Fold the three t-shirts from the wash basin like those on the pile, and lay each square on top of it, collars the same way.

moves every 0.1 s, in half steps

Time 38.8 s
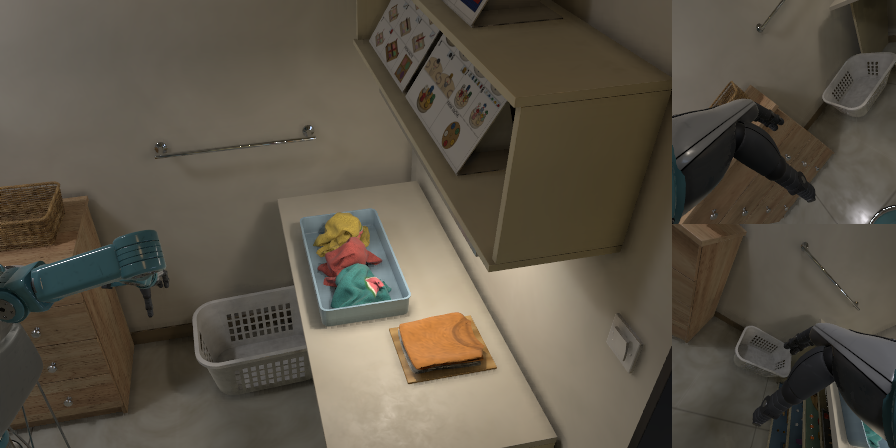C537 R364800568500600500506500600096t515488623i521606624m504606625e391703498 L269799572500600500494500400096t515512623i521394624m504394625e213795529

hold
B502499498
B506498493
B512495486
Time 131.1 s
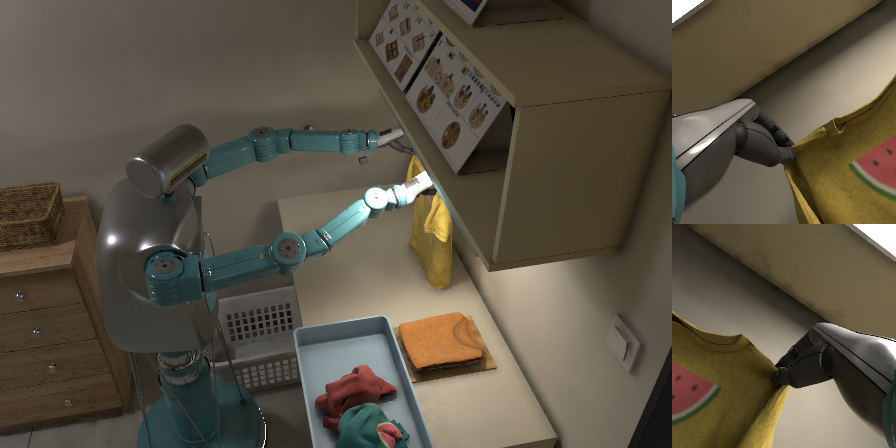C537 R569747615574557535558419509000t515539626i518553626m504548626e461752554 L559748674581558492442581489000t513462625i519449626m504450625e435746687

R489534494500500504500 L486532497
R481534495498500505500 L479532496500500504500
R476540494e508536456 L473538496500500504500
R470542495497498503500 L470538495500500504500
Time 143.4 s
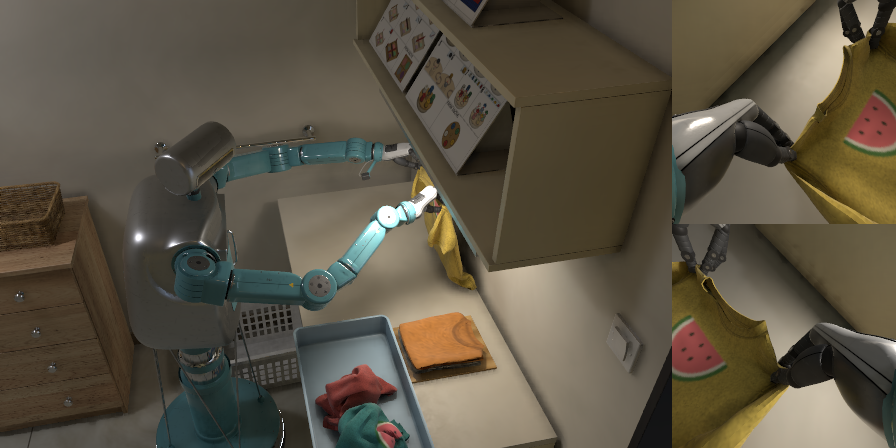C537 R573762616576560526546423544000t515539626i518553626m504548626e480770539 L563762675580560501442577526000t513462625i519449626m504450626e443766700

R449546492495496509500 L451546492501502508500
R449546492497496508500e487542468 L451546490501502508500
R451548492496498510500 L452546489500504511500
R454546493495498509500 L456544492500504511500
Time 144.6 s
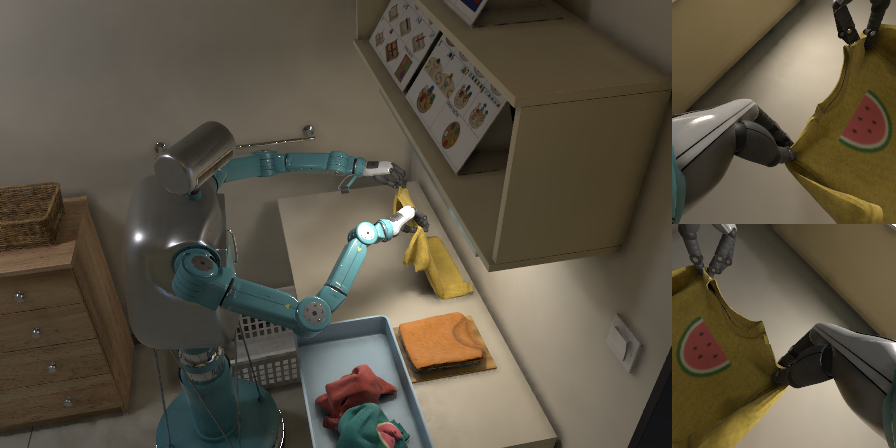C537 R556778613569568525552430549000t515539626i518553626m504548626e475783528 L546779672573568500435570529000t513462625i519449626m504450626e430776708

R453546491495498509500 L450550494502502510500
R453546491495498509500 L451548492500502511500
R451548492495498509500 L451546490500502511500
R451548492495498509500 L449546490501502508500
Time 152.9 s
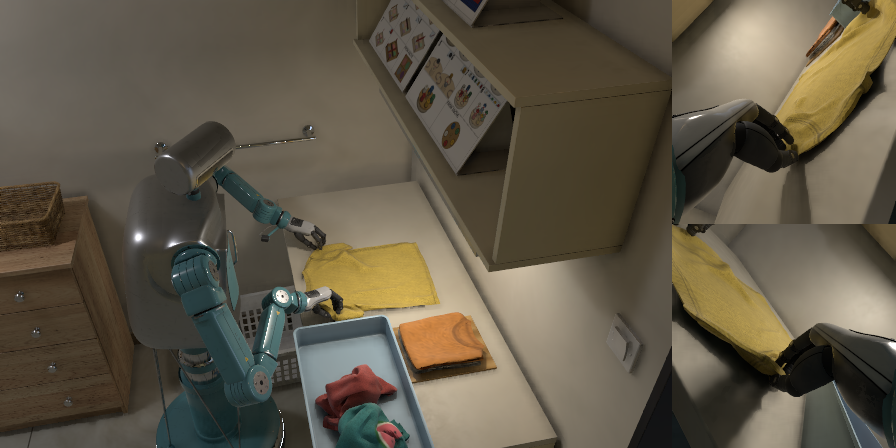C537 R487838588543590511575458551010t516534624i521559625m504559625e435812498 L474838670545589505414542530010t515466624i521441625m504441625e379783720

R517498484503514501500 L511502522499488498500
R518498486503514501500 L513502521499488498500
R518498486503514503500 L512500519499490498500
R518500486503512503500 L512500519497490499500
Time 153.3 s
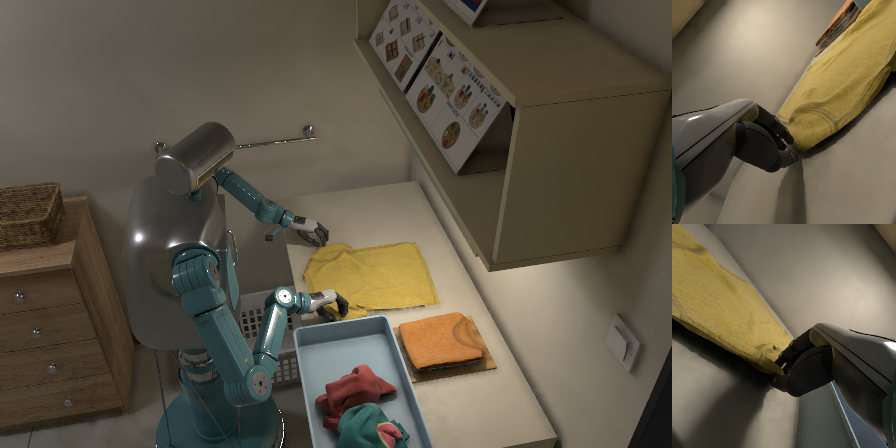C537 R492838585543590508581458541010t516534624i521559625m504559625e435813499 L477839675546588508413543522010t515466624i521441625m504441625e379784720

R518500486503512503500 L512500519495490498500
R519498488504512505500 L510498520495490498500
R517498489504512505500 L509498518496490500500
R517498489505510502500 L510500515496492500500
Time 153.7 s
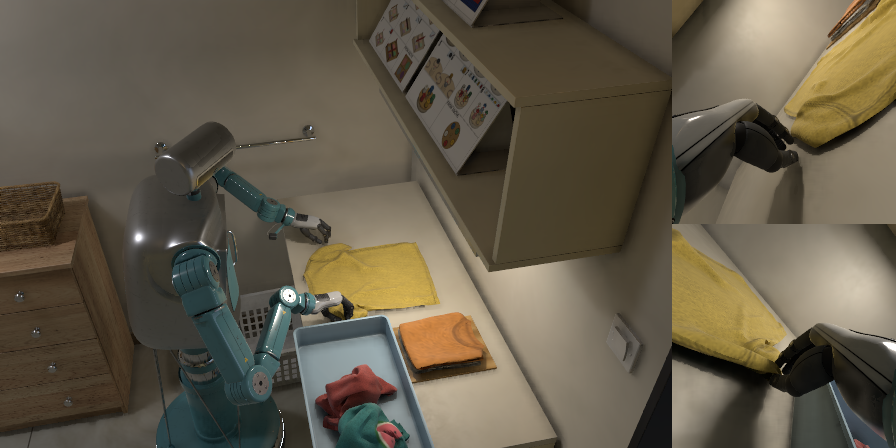C537 R495838582540591507585460533010t516534624i521559625m504559625e435813500 L479839679546588508412545514010t515466624i521441625m504441625e379784720

R510498492503508501500 L508500510496494500500
hold
R500500500500500500500
hold
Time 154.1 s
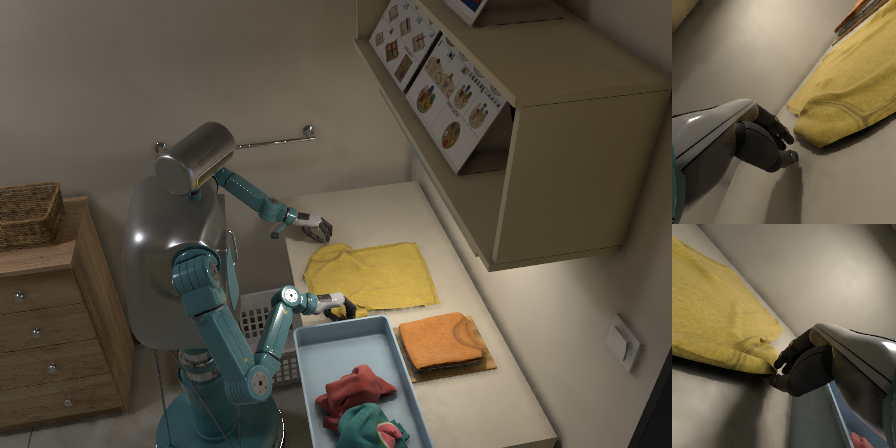C537 R497838581540591507587460529010t516534624i521559625m504559625e435813500 L480839680546588508411545511010t515466624i521441625m504441625e379785719

R500500500 L500500500
Rt500497500i500503500m500503500 Lt500502500i500498500m500498500
R492498497 L496492506
R484496493i500503500 L491482510t500502500i500497500m500498500
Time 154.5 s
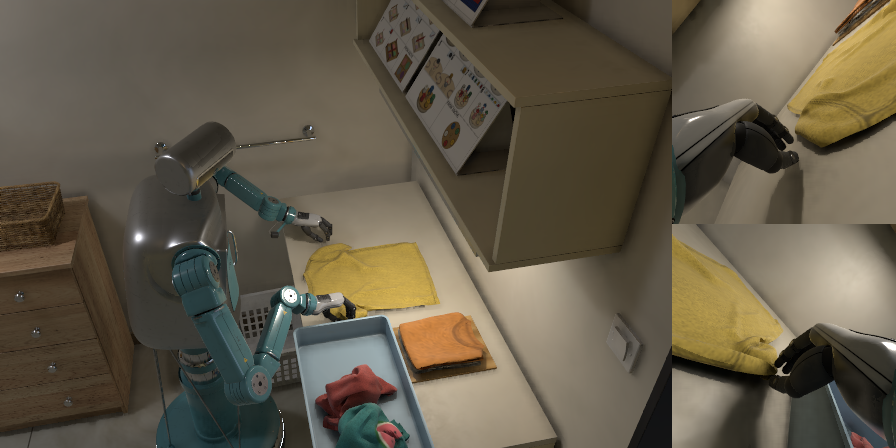C537 R496837580540591507587460529015t515532624i521562625m504562625e435813500 L479837681546588508411545511014t515468624i521439625m504439625e379784720

R479490491t500496500i500504500m500504500 L489476511t500503500i500496500m500496500
R483486490t500498500i500503500e499492487 L490474506500502500500i500498500m500498500
R491474493501496502500t500496500i500504500m500504500 L496470500504510505500t500505500i500496500m500495500
R499464498502490506500 L503466492509522511500t500502500i500498500m500498500
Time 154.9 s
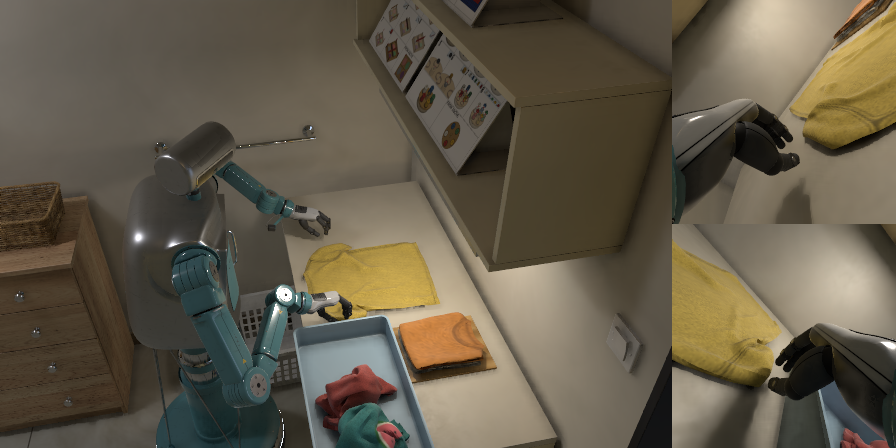C537 R493833579539592508586460531022t515528624i521565625m504566625e435812497 L478832681544589507411543516021t515471624i521435625m504435625e379777723

R507456501503488507500t500496500i500504500m500504500 L510460487510528515500t500505500i500495500m500495500
R512450504503488507500i500502500m500502500 L513456484510530515500t500502500i500498500m500498500
R515450505502488510500t500496500i500504500m500503500 L511458480510530515500t500506500i500494500m500494500
R522454506501488508500 L513462478510528515500t500502500i500498500m500498500
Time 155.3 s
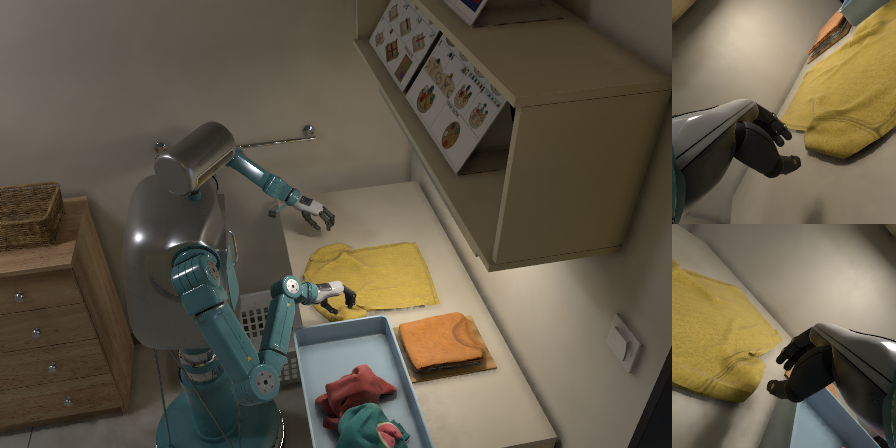C537 R495823580533594513586465538029t515525624i521569625m504569625e441807495 L480823678536593506413531538030t515475624i521431625m504430625e384768726

R536462509502482506500m500503500 L511468470503528514500t500505500i500496500m500496500
R550472512501474502500t500498500i500502500 L511474463498528512500t500502500m500499500
R562478514500472500500 L511480459494526511500t500504500i500497500m500497500
R567482516500472500500t500498500i500502500m500502500e543456495 L511484459494524513500t500502500
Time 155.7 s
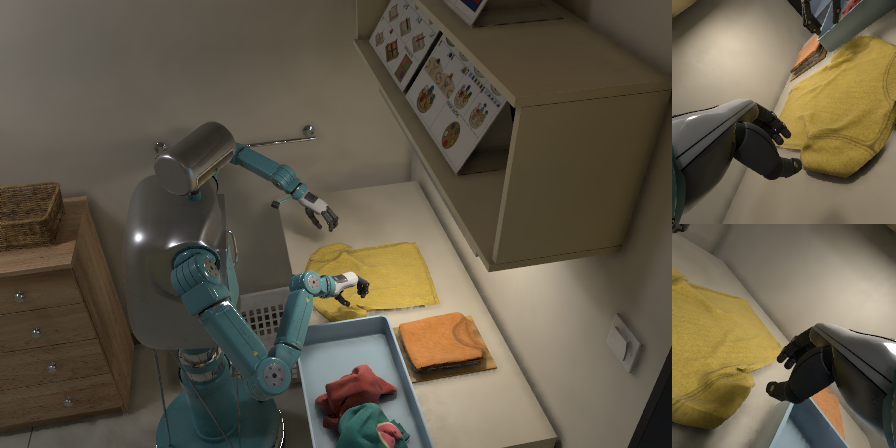C537 R506818583528594518578466553034t515522624i521572625m504571625e449800494 L482818670528596499419524553036t515479624i522427625m504428625e390769725

R571484517500472500500 L511486457494524513500t500503500i500498500m500497500
R571486517502470499500t500498500i500502500m500502500 L512486454494526513500i500498500
R571486517503470501500i500501500 L512486454494526511500t501502500m500498500
R573486516501472502500t500498500i500501500m500502500 L510484455494524511500t501502500i500498500
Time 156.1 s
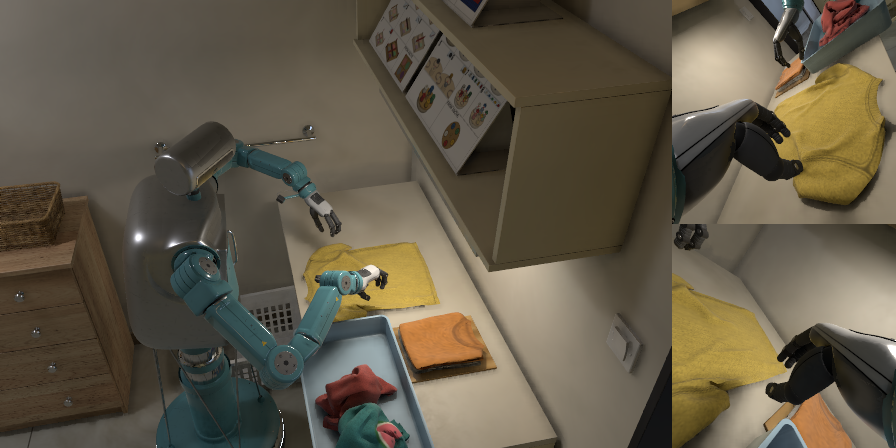C537 R521815586523594524566467568038t515521624i521573625m504573625e458792495 L484815660519598492428520567041t515481624i522425625m504425625e399773723

R573486516500472500500i500501500 L510484455496524510500m500498500
R569486515502472499500 L511484457496524510500
R545490510502482499500 L506490472497516508500t500501500
R517494504 L502496488
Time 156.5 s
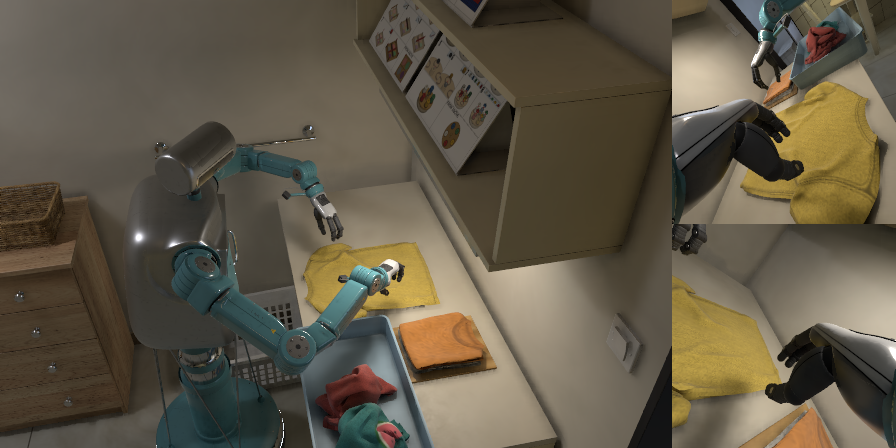C537 R532812589519594528555466577040t515520624i521574625m504575625e466784501 L485813653511598487437517575043t515482624i522424625m504423625e408776720

hold
L500500500500500500500
R500502500
hold
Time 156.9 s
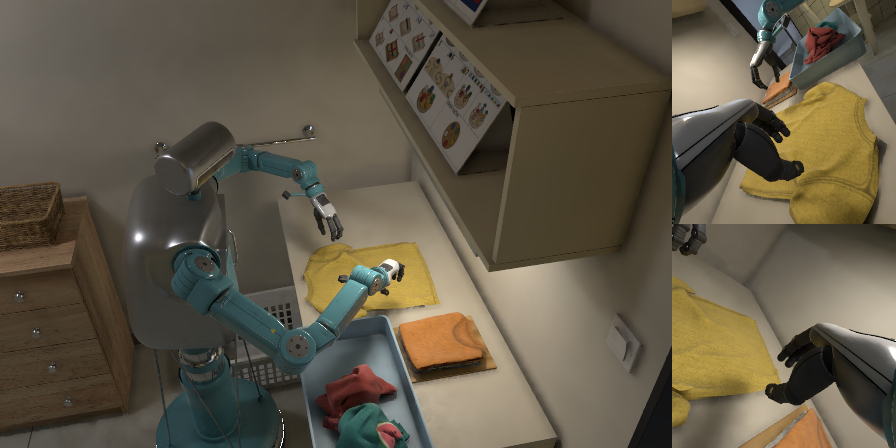C537 R532812589520594528554466577040t515520624i521574625m504575625e466784501 L485813653511599487437517576044t515483624i522424625m504423625e408777720

hold
hold
R498500501
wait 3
B503500500
B515500500
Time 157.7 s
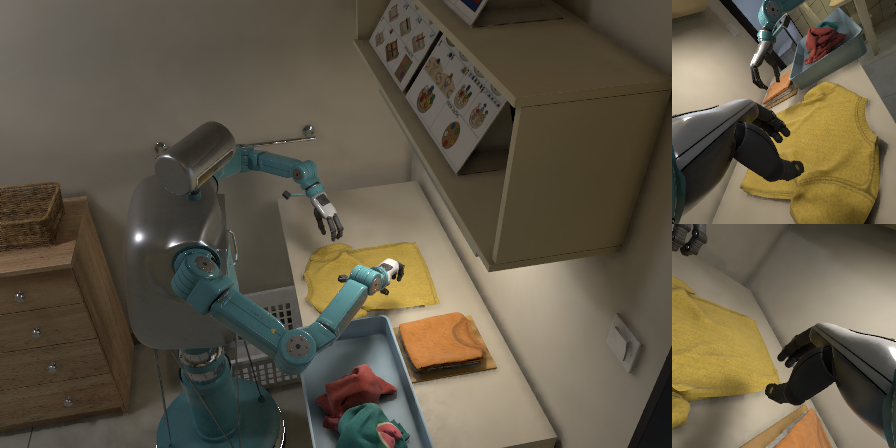C537 R532812589520594528554466577040t515520624i521574625m504575625e467784501 L486812653511599487437517576044t515483624i522424625m504423625e409777720

B530500500
B540500500
B538500501
B526500501
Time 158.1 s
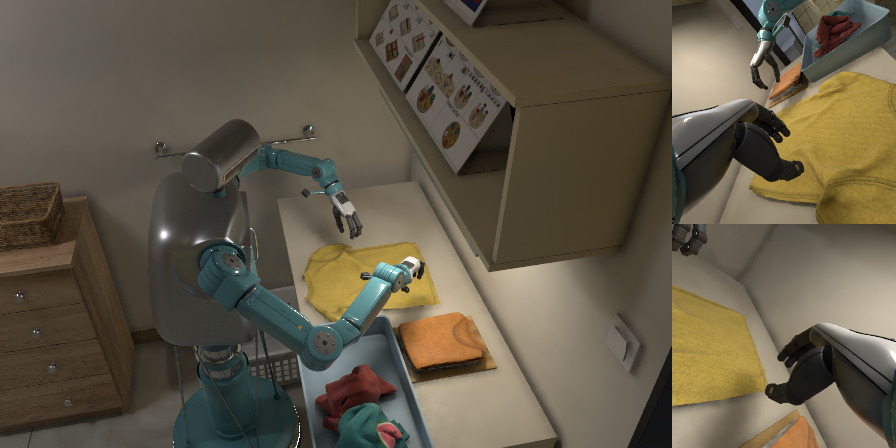C537 R549813592519594528554466577040t515520624i521574625m504575625e481785503 L502813656511599487437517575044t515483624i522424625m504423625e423777722

hold
hold
hold
hold
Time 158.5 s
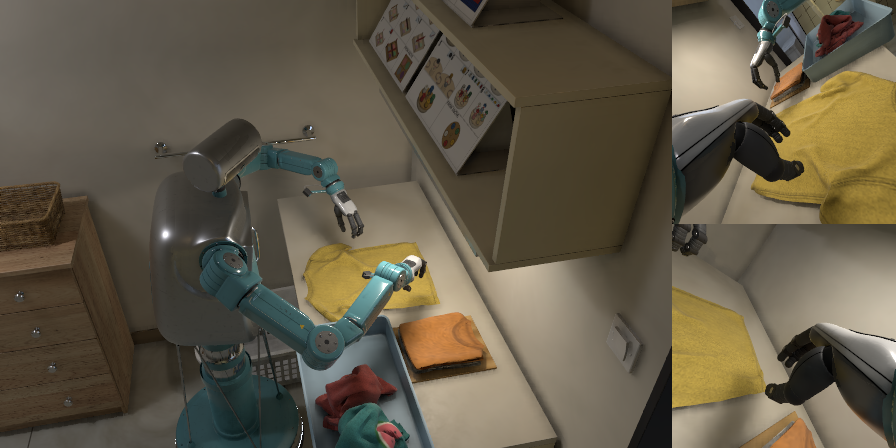C537 R549812592520594528554466577040t515520624i521574625m504575625e484784504 L502813656511599487437517575044t515483624i522424625m504423625e425777723

hold
hold
hold
R509504505494496502500m500499500 L498504464503506501500t500499500m501501500
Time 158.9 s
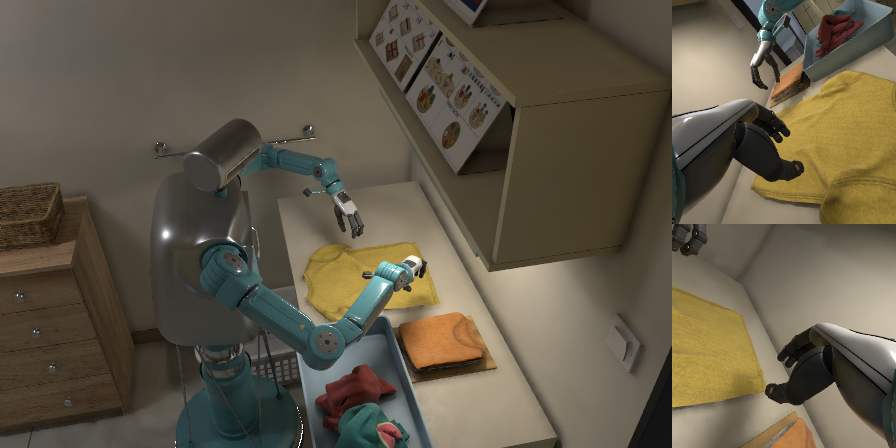C537 R549812592519594527554466577040t515520624i521574625m504575625e484784504 L502813656511599487437517576044t515483624i522424625m504423625e425777723

R518506512490490506500m500501500 L494506427505512502500m501500500
R523506514488488507500t501504500i500497500m500499500 L493506408506514504500t500495500i499503500m500502500
R521506515488488507500t500501500i500499500 L491506409506514504500t500498500i500502500m500502500
R520506513487488505500t500503500i500497500 L492508411505514502500t500495500i500503500
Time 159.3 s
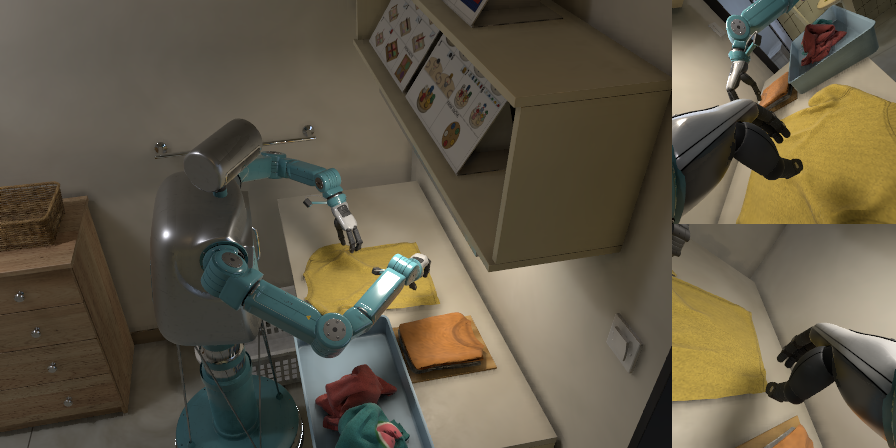C537 R553814595512597520548476584037t515522624i521573625m504574625e489781511 L501814637507599490445512582039t515480624i521426625m504425625e436782716

R521506515487488505500t500499500i499500500m500499500 L491510409505514502500t499500500i500501500m500502500
R521508515488488507500i499500500 L491510409506514504500t500498500i500502500
R520508513488488507500t500499500i500501500m500499500 L491508409504514505500t500501500i500501500m500502500
R520508511486488508500 L493506412503514503500t500497500i500502500
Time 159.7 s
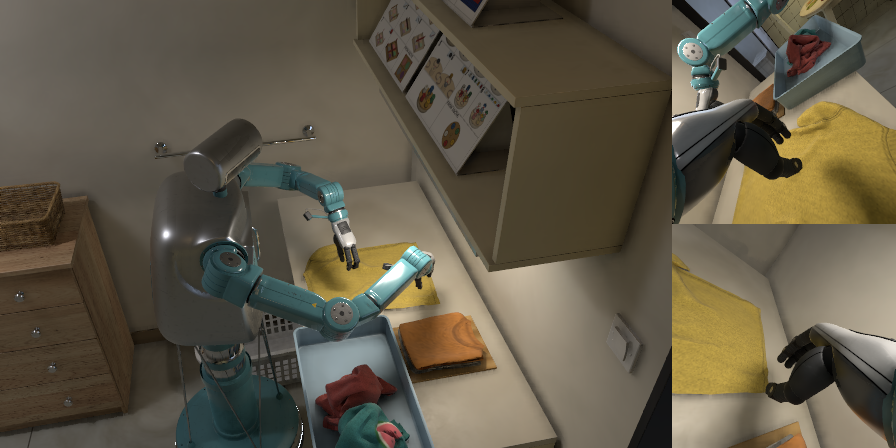C537 R557815598507599514542485589037t515521624i521572625m504573625e493778521 L499816620504600493452508587036t515478624i521428625m504427625e449787704

R518510512487488505500i501500500 L492508417505514502500t500501500i500500501
R513516512491488504500 L493512425505512502500i500499500
R511522511493490503500t500501501i500499500m500499501 L496518431503508503500t500501500i500499500
R507524508494492500500t500503500i500497499m500499500 L497522434503506501500i500500499
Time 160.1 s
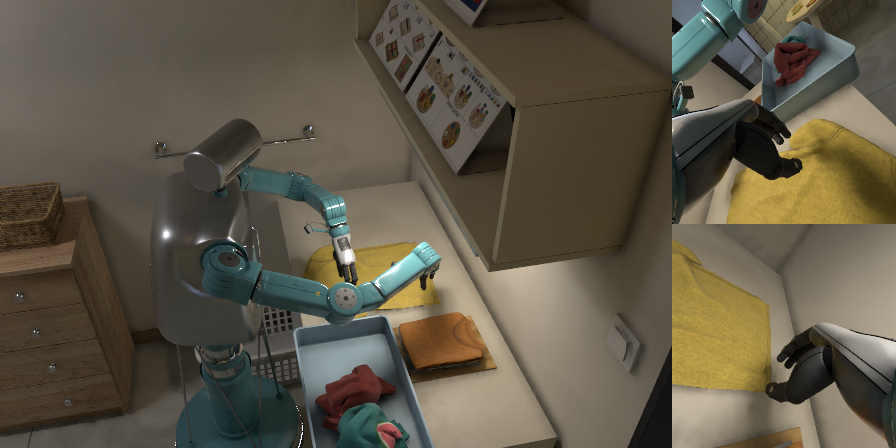C537 R560819600502600506534494594036t515521624i521572625m504572625e496775531 L498819603501600497460503591036t515479624i521428625m504428625e458789691

R506528509494492500500t500501500i500499500 L497526439503506501500i500501500
R505530507494492502500 L498526441503506501500m500501500
R507530508494492502500 L498526442502506499500i500499500m500501500
R507530508494492500500 L500526446502506499500t500499500i500501500
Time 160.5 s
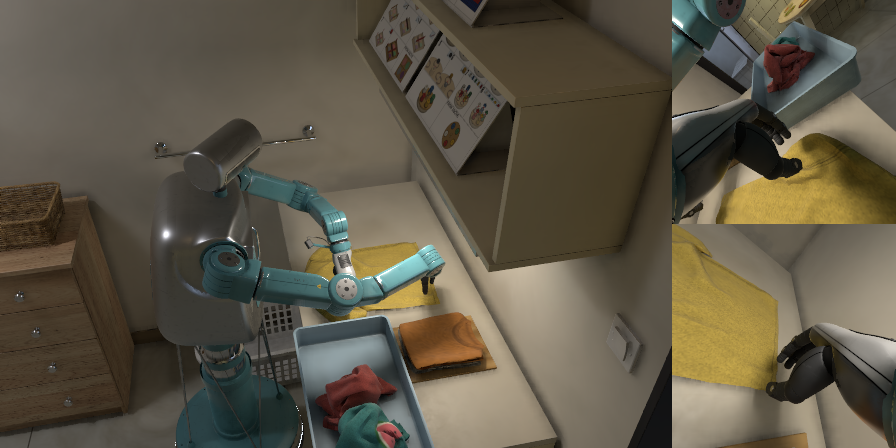C537 R561826601500600502529498596034t515522624i521572625m504572625e496774539 L497825590501600499464501593035t515478624i521428625m504428625e463792680

R507530508494494500500 L500528452503506501500
R504532505496496501500 L501530465i500501500
R503534503 L501534480
R503534501 L499536492e496510495
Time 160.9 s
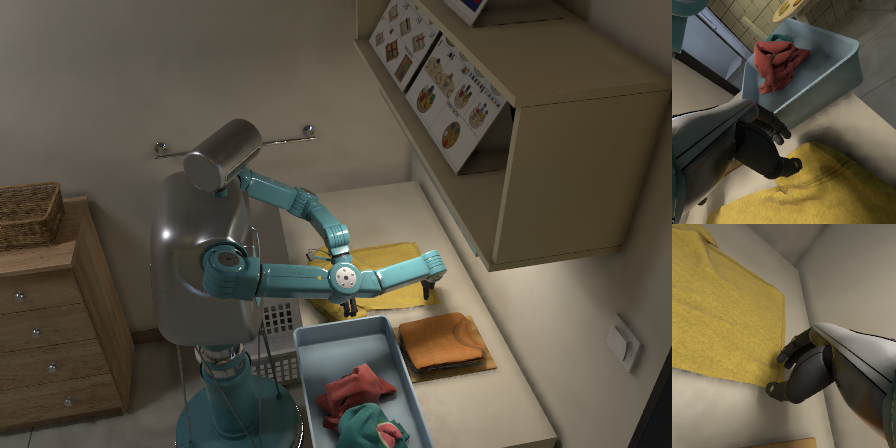C537 R562832602499600500526500597034t515522624i521572625m504572625e495773549 L497831584500600500466500594034t515478624i521429625m504429625e464794673

R503534501 L499534496
R500532500e492492540 L500536500
R497522499e493494526 L501534502
L501522502
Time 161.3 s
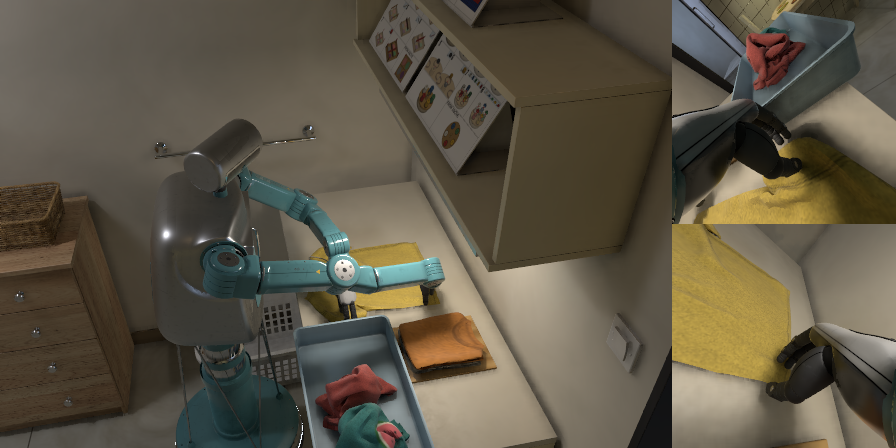C537 R562838602500600500526500597034t515522624i521572625m504572625e494772556 L497838584500600500466500594034t515478624i521429625m504429625e462796673

hold
hold
hold
R501498502e503510481 L500498500
R500496500e508526460
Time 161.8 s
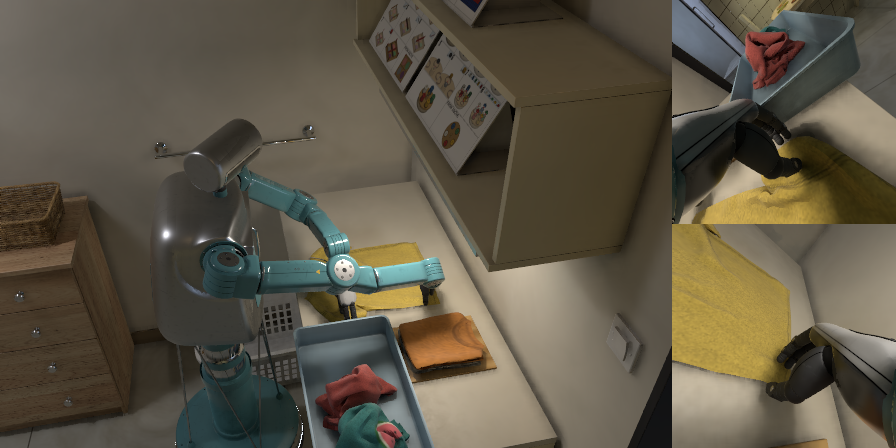C537 R562838602500600500526500597034t515522624i521572625m504572625e494772555 L497839584500600500466500594034t515478624i521429625m504429625e462797673

Re511536448 L500498500e509512501
Re514540449 L500498500e512518504
Re515540453 Le517524504
Re517538456 Le520526503
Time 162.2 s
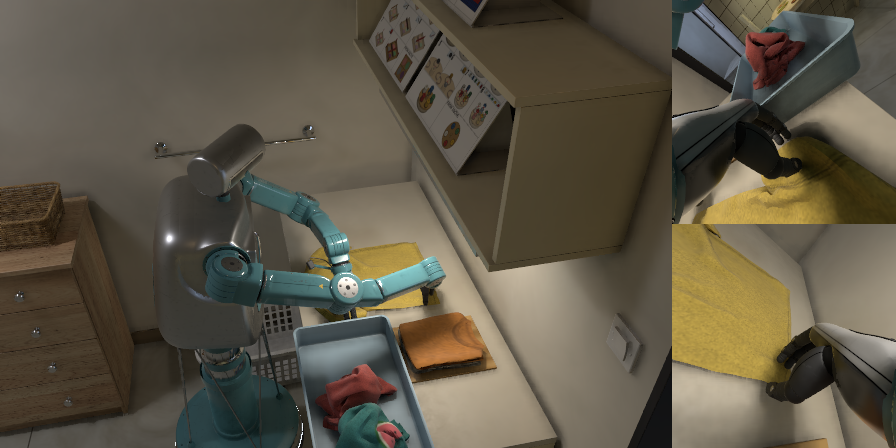C537 R562838602500600500526500596034t515522624i521572625m504572625e497780544 L497839584500600500466500594034t515478624i521429625m504429625e464800673

Re517538461 Le522528502
Re517536467 Le522530502
Re517532472 Le522528500
R500500500e515526479 L500500500e519524499
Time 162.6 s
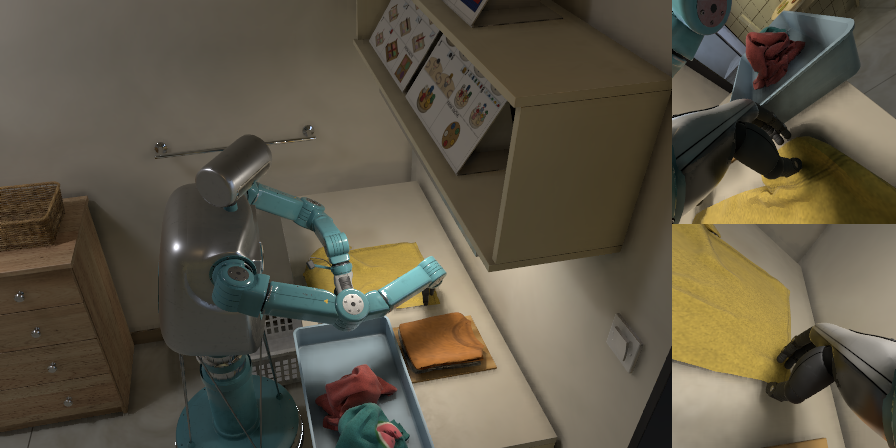C537 R562838602500600500526500596034t515522624i521572625m504572625e500788537 L497839584500600500466500594034t515478624i521429625m504429625e468807674

Re511522485 Le516520498
R500502500e509516490 L499502498e513514499
hold
hold
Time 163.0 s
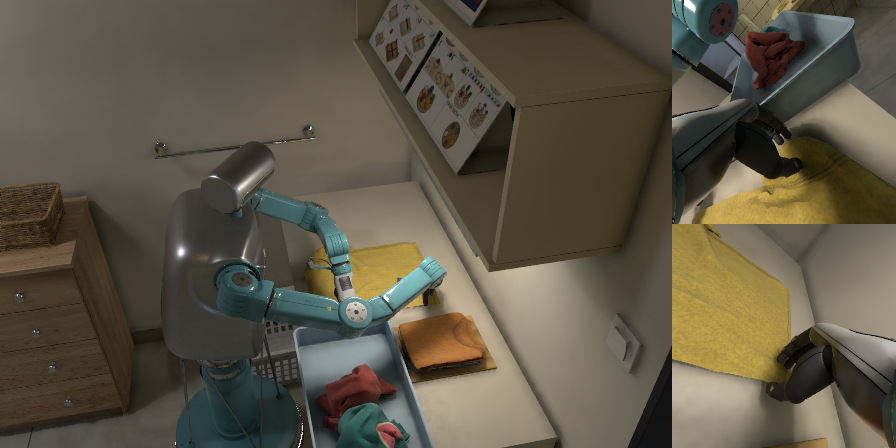C537 R562838602500600500526500596034t515522624i521572625m504572625e502791535 L497839584500600500466500594034t515478624i521429625m504429625e471810674

hold
hold
hold
hold
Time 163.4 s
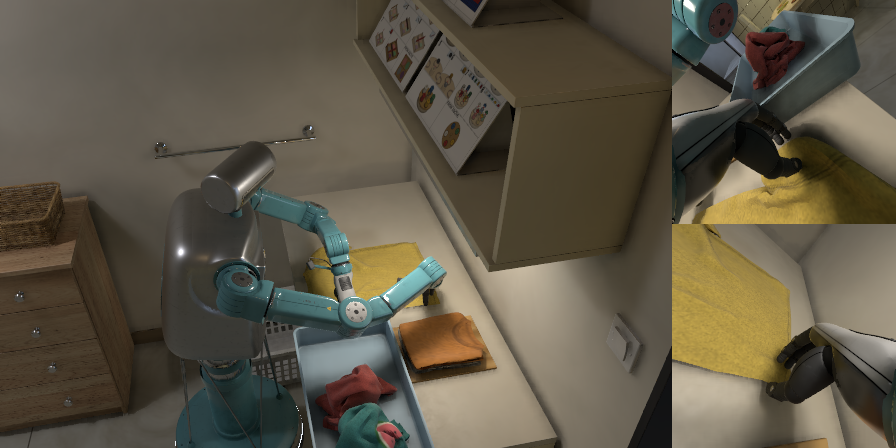C537 R562838602500600500526500597034t515522624i521572625m504572625e502791535 L497839584500600500466500594034t515478624i521429625m504429625e471809674

R501506502 L500502500
R503510503 L501504502
R503512503 L501506502
R503512501 L500506500
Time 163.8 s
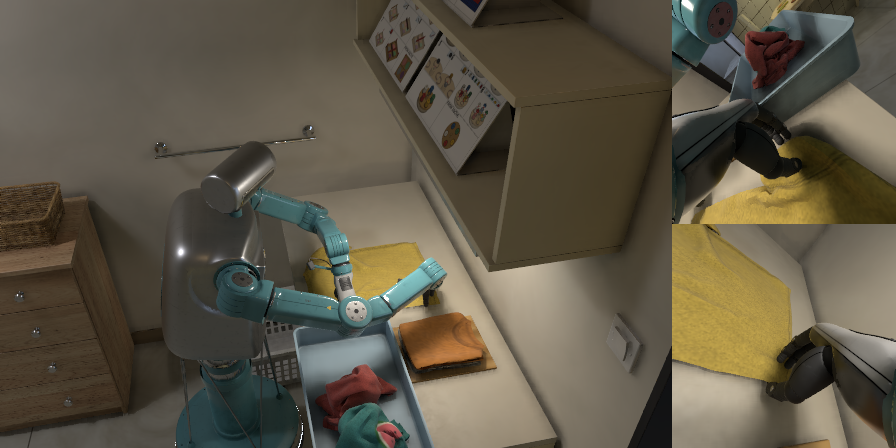C537 R562839602500600500526500597034t515522624i521572625m504572625e502791536 L497839584500600500466500594034t515478624i521429625m504429625e471810674

hold
hold
hold
R502502499 L500502500
R502504499
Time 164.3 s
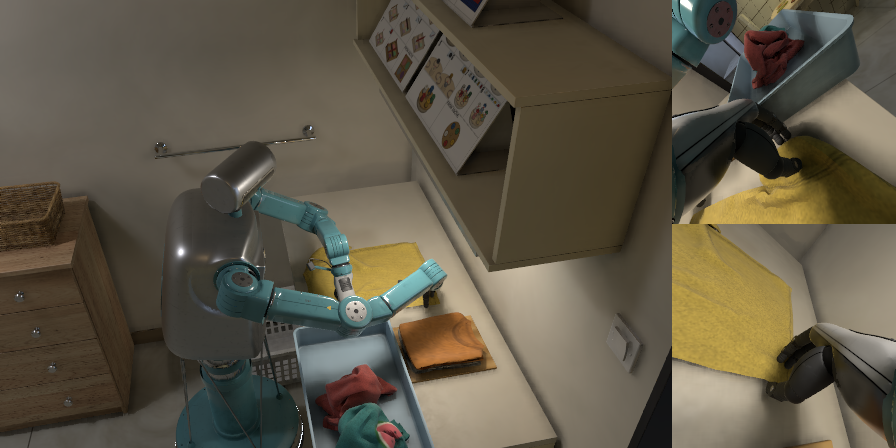C537 R562840602500600500526500597034t515522624i521572625m504572625e502792536 L497840584500600500466500594034t515478624i521429625m504429625e471810674

R500504500 L500504500
R500504500 L500506500
R500506500 L498506501
L500506500
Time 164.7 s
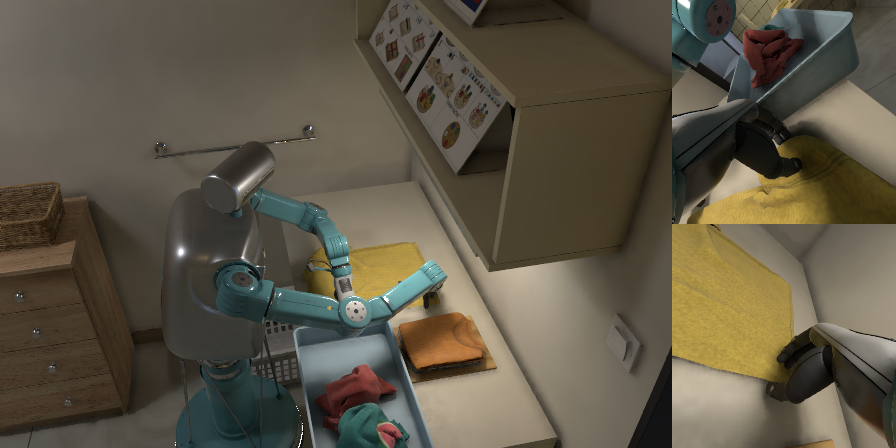C537 R563841602500600500526500597034t515522624i521572625m504572625e502792537 L497841584500600500466500594034t515478624i521429625m504429625e470810674

R501504502i500499500 L501506502t500499500i500501500
Rt500505499i500496499m500499500 L499506503t500493499i500504499m500502499
R501502504t500501500i500498500 L498504505t500496500i500505500m500505500
R501502504t500504500i500496500m500496500 Lt500498500i500501500m500501500
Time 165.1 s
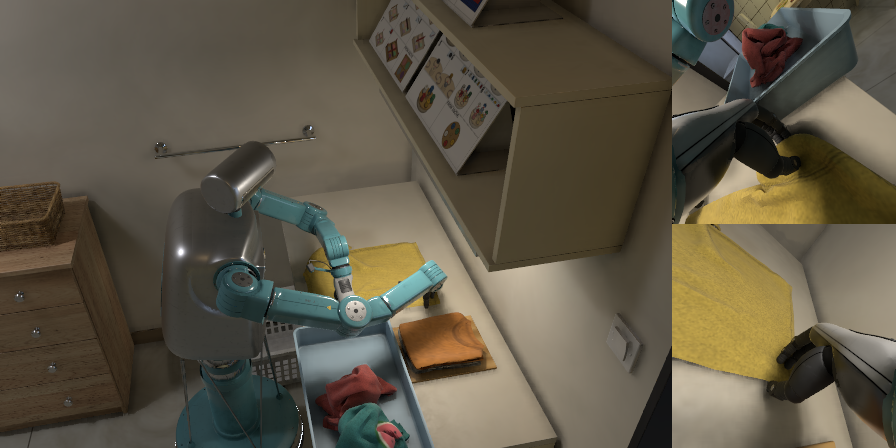C537 R563842603500600500526500597030t515525624i521569625m504571625e502792537 L497842584500600500466500594028t515474624i521432625m504430625e470811674

R501502504m500496501 L500502504t501494499i500504500m500502500
R501502504t500503500i500496500 L500504504t501486497i500509498m500505499
R501502504t500503500i500496500m500496500 L498504505t502483495i499511497m500506498
R501504504t500503500i500496500m500495500 Lt501486496i499509497m500506498
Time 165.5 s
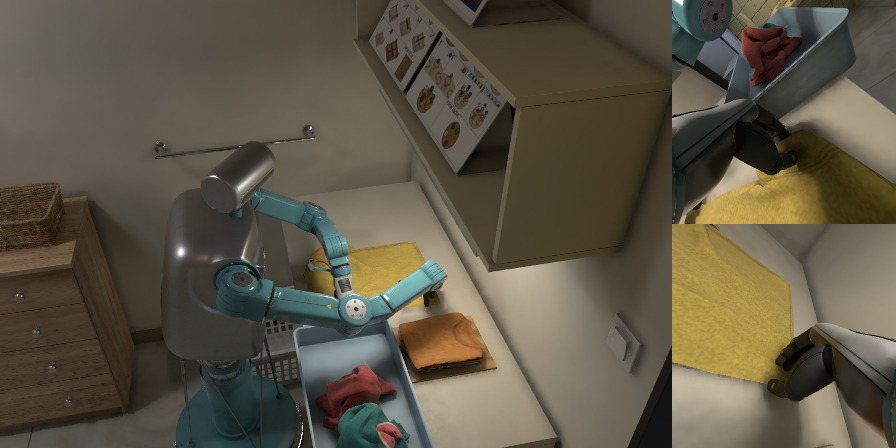C537 R563842604500600500526500597023t515527624i521565625m504566625e502792538 L497842585500600500466500594010t516463622i521440624m504435624e469811675

R501504504t500503500i500496500m500495500 L499502503t501491497i500506498m500505499
R500504504t500503500i500496500m500495500 L499502503t500495499i500504499
R501506504t500503500i500496500m500495500 L500504504t500495499m500503500
R501506504t500503500i500496500m500495500 L500506504t500494499i500505499m500503500
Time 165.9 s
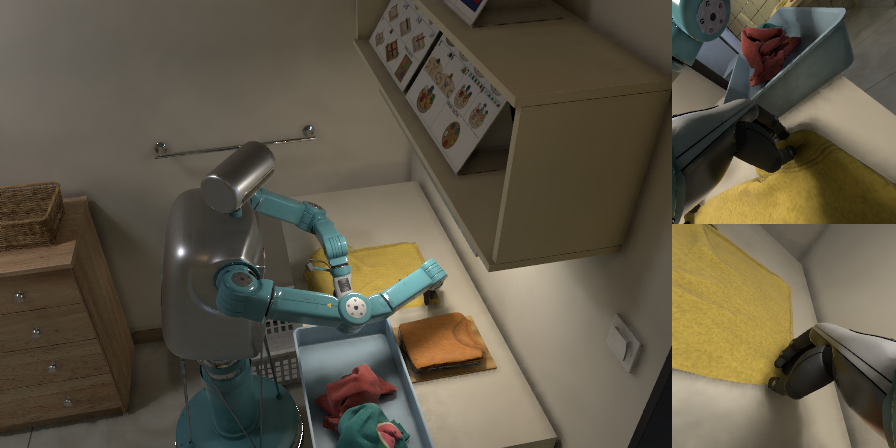C537 R563842605500600500526500597015t515530624i521560625m504560625e502792540 L496842586500600500466500594003t516458621i521442623m504439623e469811676

R501506504t500504500i500496500m500495500 L500504504t500494498i500506499
Ri500496500m500495500 L500504504t501494498i500507498m500503499
R501506502t500504500i500496500m500495500 L500506504t501493498i499508498m500504499
Rt500504500i500496500m500495500
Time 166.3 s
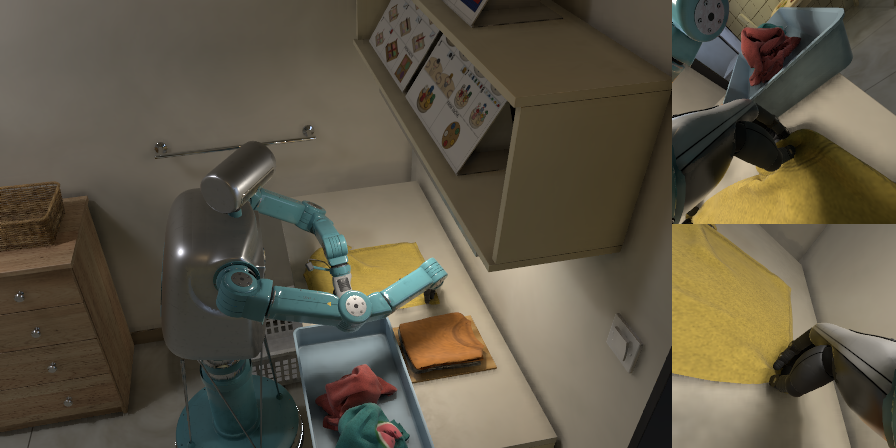C537 R563842605500600500526500597007t515533624i521556625m504555625e502791541 L496842586500600500466500594001t516458621i521442624m504441624e469811677

Rt500504500i500495500m500495500 Li499508498
Rt500504500i500495500m500495500 L501504502t501492497i500509497m500504499
Rt500505500i500495499m500495500
R499506498t500505500i500495499 Lt501491497i500509497
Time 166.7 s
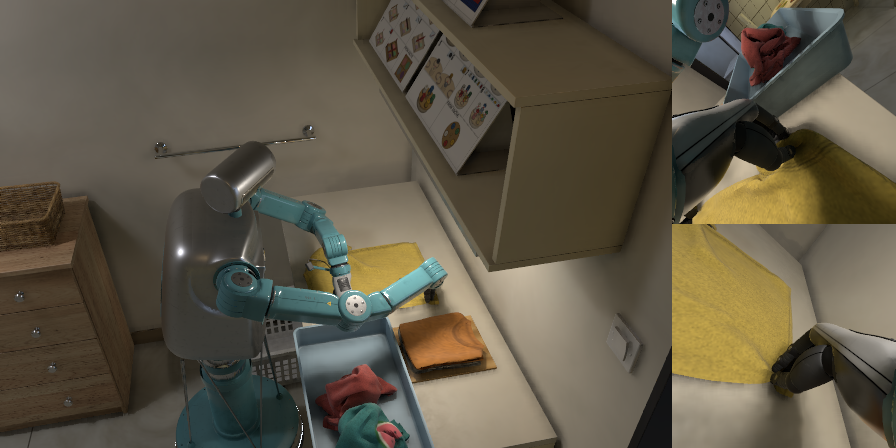C537 R563842606500600500526500597000t515537625i521551626m504548625e502791541 L496842587500600500466500594000t516458621i521442624m504442624e469811677

Rt500506500
Rt500507500
Rt500507499 L501506502i499510497m501504499
Rt500507499
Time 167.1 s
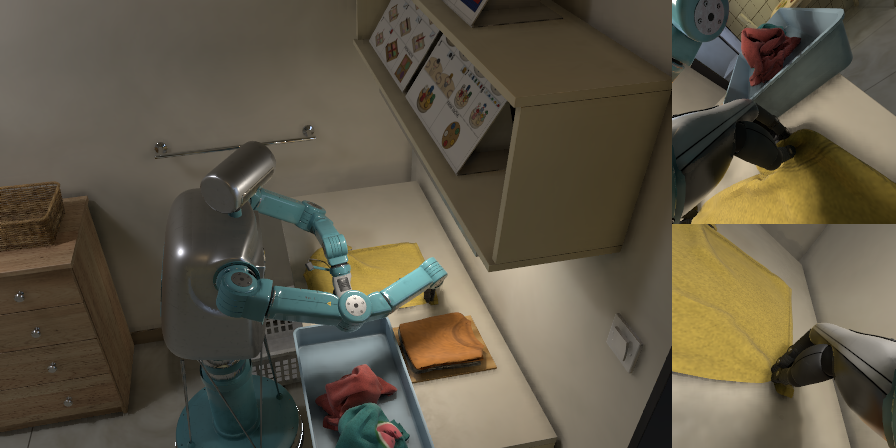C537 R563842606500600500526500597000t515540626i522549625m504547625e502791541 L496842586500600500466500594000t516458622i521442624m504442624e469811677

Rt501510496i499493497m501497498
Rt502516493i498489495m501495497 Lt501490496i499510496
Rt503520491i498486494m501493497 Lm500504498
hold
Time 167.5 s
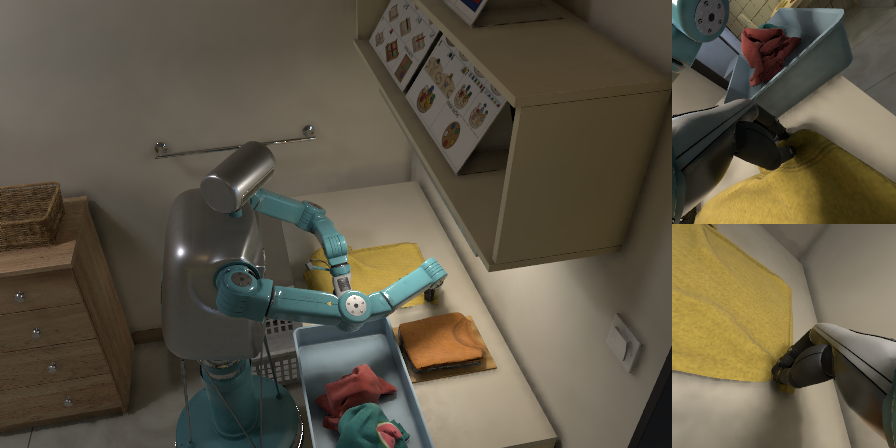C537 R563842605500600500526500597000t513544624i519548625m505545625e502791541 L496842586500600500466501594000t516458622i521443625m505443624e469811677

hold
Rm500495497
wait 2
R500502500 L500500504
R500498500 L500494506
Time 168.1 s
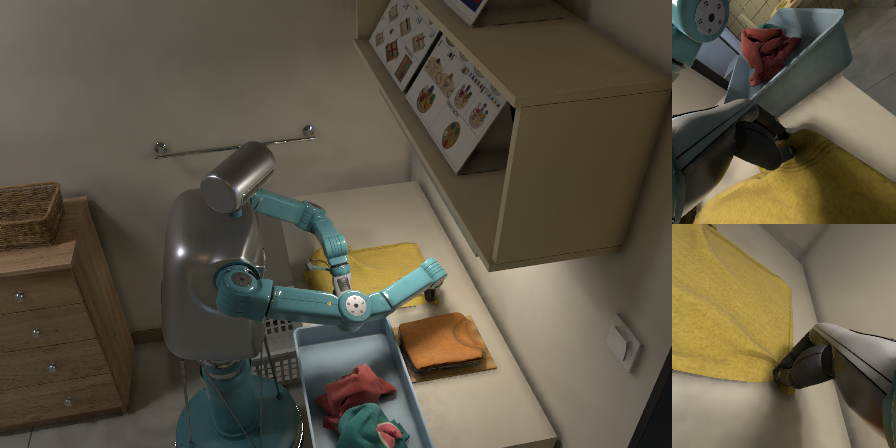C537 R563842606500600500526500597000t512543624i518546624m504545624e502791541 L496842587500600500466500594000t516458622i521443625m504443624e469811677

R500494500 L500488506
R501490502 L500484504t501489496
R499488503 L500482504
R499488503 L500482504
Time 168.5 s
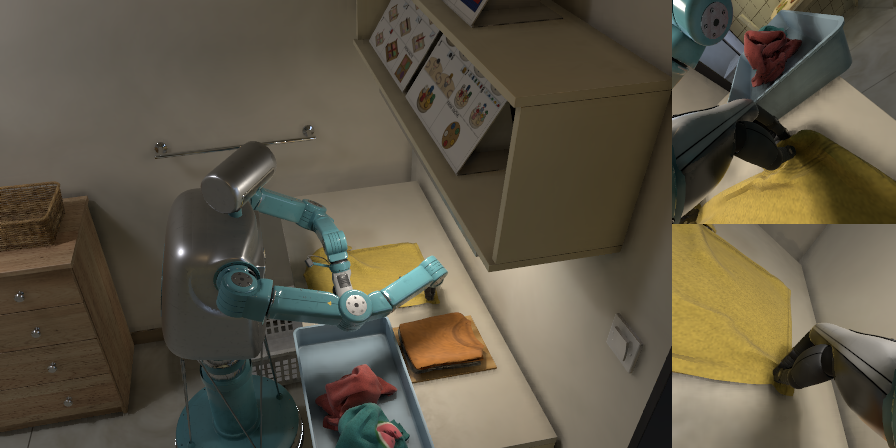C537 R563840606500600500526500596000t512543624i518546624m504545624e502791541 L496840588500600500466500594000t516458622i521443625m504443624e469810678

R500488504 L500480506
R499488507 L499478509
R497486510 L499476513
R497486510 L497476514
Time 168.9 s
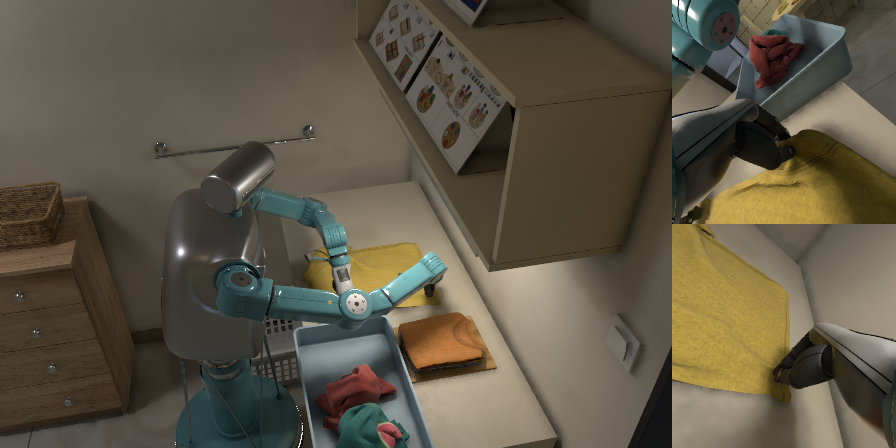C537 R563837607500600500526500596000t512543624i518546624m504545624e502790541 L496835590500600500466500594000t516458622i521443625m504443624e470808679

R499486509t504500500i503504501m500506501 L498478516
R499488507 L498480516
R498492505i503503501 L499486509
Rt503514495i500493497m501498498 L499494503
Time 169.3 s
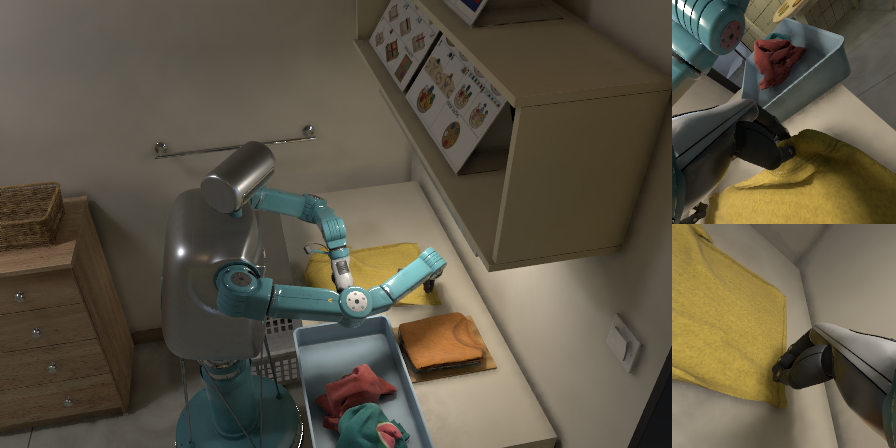C537 R563835609500600500526500597000t514542624i521550625m504550625e503788542 L495831593500600500466500594000t516458622i521443625m504443624e470806681

Rt503518493i499489495m501495497
R500500500 L500500500
Rt504516494
Rt504516493i499489495
Rt504516494i499489496
Rt504515494i500490496
